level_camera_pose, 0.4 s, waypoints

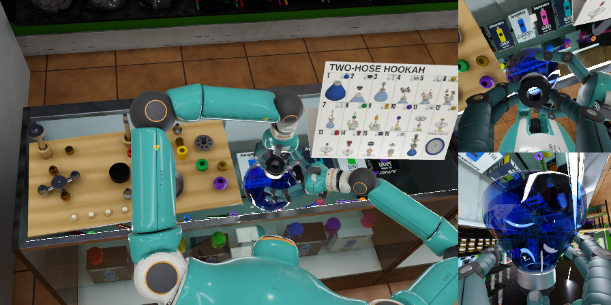R 209 1107 633, -86 43 28, -30 2 -95, 97, tips 0 -55 146, 12 66 147, -12 52 147. L 199 1047 635, 5 100 -2, 97 -5 -23, 43, tips 0 30 146, 12 -29 146, -12 -29 146. Base. Camera 1190, 6 84 54, 100 -7 0
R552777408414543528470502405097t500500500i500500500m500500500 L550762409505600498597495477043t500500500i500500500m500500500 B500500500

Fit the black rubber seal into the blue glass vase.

R552778409414543528470501405083t500521500i500482503m500481499 L550762409505600498597495478050t500505500i500495500m500495500
